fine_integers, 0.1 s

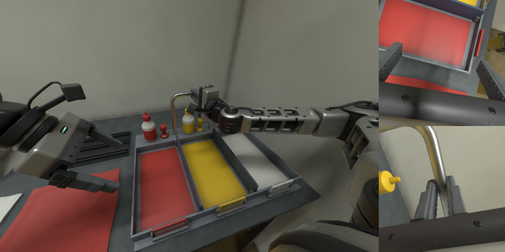R 544 -268 1044, 100 1 1, -1 0 100, 15. L 353 31 1009, -5 -58 -81, -100 9 0, 109. Base. Head -26 36. Camera 117 -38 1238, 73 -36 -59, -44 -90 0
54357,-26786,104392,11891,12110,12235,1487,35289,3146,100908,17687,-19440,5684,10943,0,0,0,-4554,6292

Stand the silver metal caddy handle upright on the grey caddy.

54385,-26816,102840,12177,12399,12051,749,35394,3104,100882,17690,-19434,5665,11000,-1,-1,-4,-4556,6293
